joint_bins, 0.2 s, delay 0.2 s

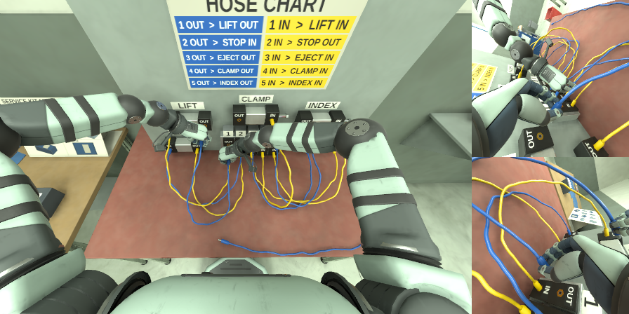R joints 97 14 55 83 18 -8 -109, 542 36 936, 28 -1 -96, 0 100 -1, 8, tips 13 27 104, 20 49 105, 6 48 105, -8 37 46. L joints 122 39 46 99 20 -24 -114, 539 130 1060, 29 0 -96, 1 100 0, 8, tips 13 -27 104, 20 -48 106, 6 -48 105, -8 -37 47. Torso joints 823. Base. Head 0 54. Camera 129 2 1546, 58 0 -81, 0 -100 0

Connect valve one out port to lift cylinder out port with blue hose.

128 128 128 126 128 126 128 0 128 128 128 128 128 128 128 128 128 128 128 128 127 127 128 126 128 127 129 0 128 128 128 128 127 128 128 128 128 128 128 128 128 128 128 128 128 128
